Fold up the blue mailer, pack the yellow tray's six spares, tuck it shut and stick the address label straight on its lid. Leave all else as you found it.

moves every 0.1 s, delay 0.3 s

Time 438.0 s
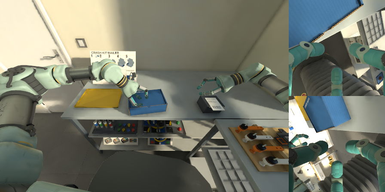C542 R583593362419557511530558424029t500477647i520511647m481511647e621558284 L496598351556582510581443514041t500528647i525486646m475485646e396549319 E509542

E486500
E459500
R499498497 E427500
L499498498 E406500
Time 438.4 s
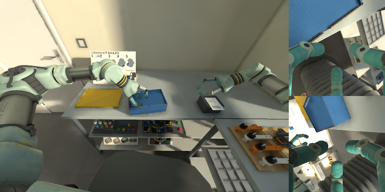C542 R583593362419557511530558424029t500477647i520511647m481511647e621558285 L496598351556582510581443514041t500528647i525486646m475485646e397549319 E509542

E406500
E429500
hold
hold
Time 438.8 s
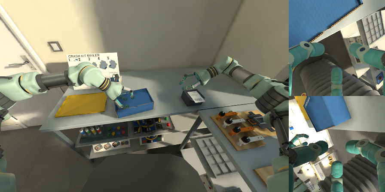C542 R553593377418557493546558433029t500477647i520511647m481511647e607558310 L470598347553582522576443531041t500528647i525486646m475485646e380549295 E497542

hold
hold
hold
hold
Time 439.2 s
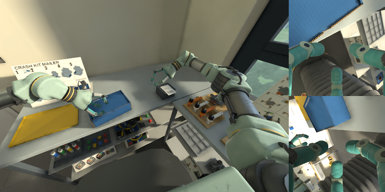C542 R516593386422557474561558445029t500477647i520511647m481511647e584558334 L442598337546582534566443549041t500528647i525486646m475485646e367549265 E483542

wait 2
R500499498501500501500
R500501499503500502500
R501503499505501503500
R502504500507501504500
R502504500508502505500e511505494
R502505500510503507500e515504493
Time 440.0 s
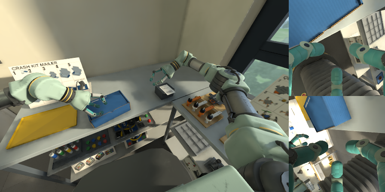C542 R515593386422557474561559446029t500477647i520511647m481511647e584558334 L442598337546582534566443549041t500528647i525486646m475485646e367549264 E483542

R503505501512504508500
R504506501513505509500
R505504501513506509500e521511488
R506502500514508510500e525507485
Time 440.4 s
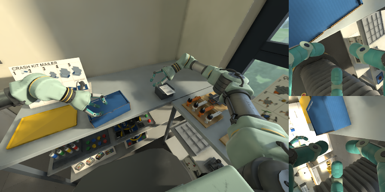C542 R516595387418554481556567451029t500477647i520511647m481511647e589560332 L442599337546582534566443549041t500528647i525486646m475485646e367549264 E483542

R507501500514510510500e527507482
R509499499514512510500e529508479
R511497499514514510500e530509476
R514495498514515509500e529507476
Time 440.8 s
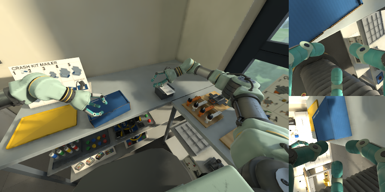C542 R517597388412547494545579459030t500477647i520511647m481511647e598563327 L442598337546582534566443549041t500528647i525486646m475485646e367549264 E483542

R517495498513517508500e529505474
R520494496511518507500e528503473
R523495495510519506500e527501472
R526496493508520505500e526499471
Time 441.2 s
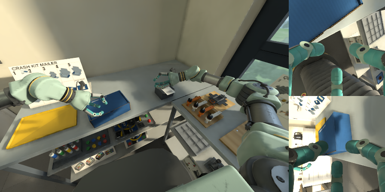C542 R520596389408536515530590468030t500477647i520511647m481511647e609565318 L442598337546582534566443549041t500528647i525486646m475485646e367549264 E483542

R528497492507521503500
R530499489505521501500
R531500487504521499500
R532501485503520497500
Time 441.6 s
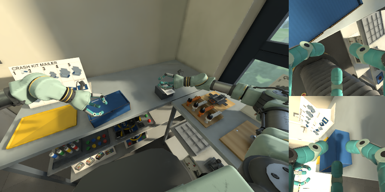C542 R527595389411527536518595474030t500477647i520511647m481511647e619565308 L442598337546582534566443549041t500528647i525486646m475485646e367549264 E483542

R532503484502519496500
R531504483501517495500
R529505482499516495500
R526505482499514494500
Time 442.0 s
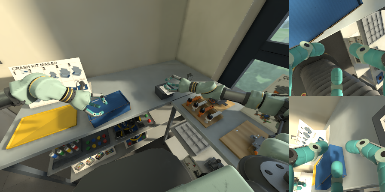C542 R538595386423523559511596476030t500477647i520511647m481511647e627564297 L442598337546582534566443549041t500528647i525486646m475485646e367549264 E483542

R524505482498513494500
R521505483499511494500
R517504484498509495500
R513503487499507495500
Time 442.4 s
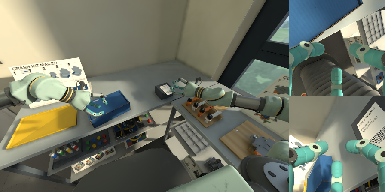C542 R550597380440528575511596473030t500477647i520511647m481511647e632559288 L442598337546582534566443549041t500528647i525486646m475485646e367549264 E483542

R509502490
R506500494500503498500
R502499497500501499500
R500499498
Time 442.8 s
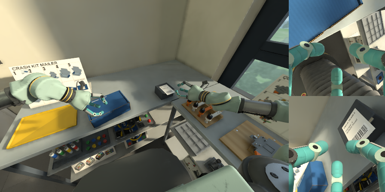C542 R556599376450532580514595471030t500477647i520511647m481511647e635558282 L442598337546582534566443549041t500528647i525486646m475485646e367549265 E483542

hold
hold
R499499499
R498504501
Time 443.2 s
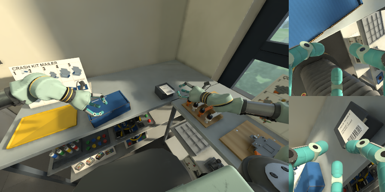C542 R559600374454534582515594470030t500477647i520511647m481511647e635557281 L442598337546582534566443549041t500528647i525486646m475485646e367549265 E483542

R497512504
R495522508
R494530511
R492534514
R492535514t500501500i499500500
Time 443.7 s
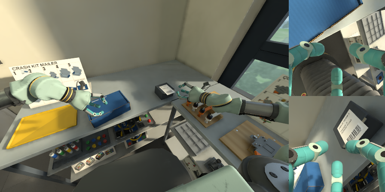C542 R558601375453534582515594470030t500477647i520511647m481511647e635558282 L442598337546582534566443549041t500528647i525486646m475485646e367549265 E483542

R491532516
R491527517m501499500
R489519519t500504498i495497498m506496498
R489512520t500504500i497498500m503498500
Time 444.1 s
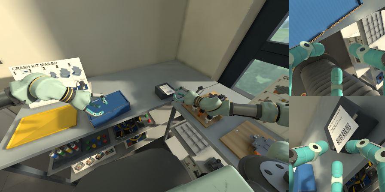C542 R556613380453534582515594470029t500477647i520511647m481511647e631562289 L442598337546582534566443549041t500528647i525486646m475485646e367549265 E483542

R490506518t500503499i497498499m503498499
R492502514t500506498i493496497m507496497
R494500509t500501500i499500500m501500500
R496498506t500503499i496498498m504498498
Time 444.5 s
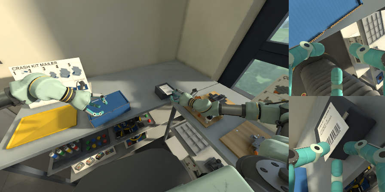C542 R553621386453534582515594470022t500481646i517509646m484509646e627568297 L442598337546582534566443549041t500528647i525486646m475485646e367549264 E483542

Rt500500502i501501502m499500502
R499497501t500502502i499499502m501499502
R499497499t500502501m501499502
R499497499t500505500i497498500m504498500
